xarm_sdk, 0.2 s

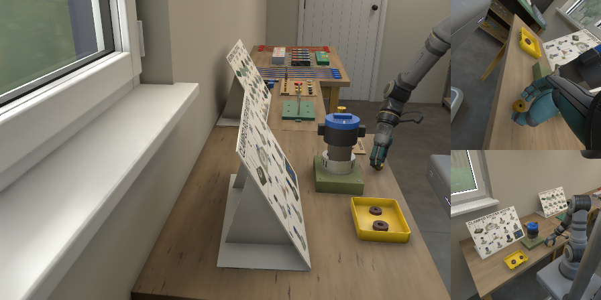R 314 -81 26, 0 0 -100, 49 87 0, 34, tips 13 16 104, 18 63 105, 4 63 105. Base. Camera 572 1120 575, 16 -90 -40, -99 -17 -1
arm.set_servo_cartesian([314.1, -81.0, 25.8, 179.8, 0.1, 150.9])
arm.set_gripper_position(359)
arm.move_thumb(12.9, 16.1, 104.2)
arm.move_index(18.3, 62.6, 105.3)
arm.move_middle(3.9, 62.9, 105.3)
base.move(0.0, 0.0, 0.0)

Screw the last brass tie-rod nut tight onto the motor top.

arm.set_servo_cartesian([313.6, -80.8, 15.3, 179.9, 0.2, 150.9])
arm.set_gripper_position(363)
arm.move_thumb(12.7, 15.9, 104.1)
arm.move_index(18.3, 62.7, 105.3)
arm.move_middle(3.9, 62.8, 105.3)
base.move(-0.1, 0.0, 0.0)
